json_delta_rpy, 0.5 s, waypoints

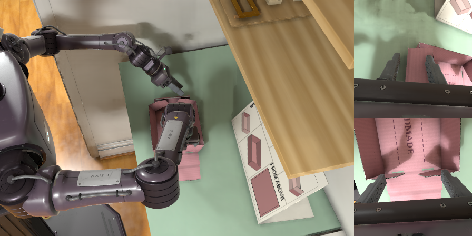R 527 -29 73, 7 25 -97, 96 -27 0, 100. L 616 197 87, 59 -43 -68, -23 -90 37, 46. Base. Camera 260 -675 1215, 21 54 -81, 93 -36 1

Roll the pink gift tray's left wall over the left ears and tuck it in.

{"right": {"position": {"x": -2.9, "y": -1.4, "z": -24.2}, "rotation": {"roll": -0.7, "pitch": 0.1, "yaw": 0.3}, "grip": 0.55}, "left": {"position": {"x": -0.4, "y": -6.8, "z": -4.4}, "rotation": {"roll": -3.4, "pitch": 1.1, "yaw": -0.1}}}
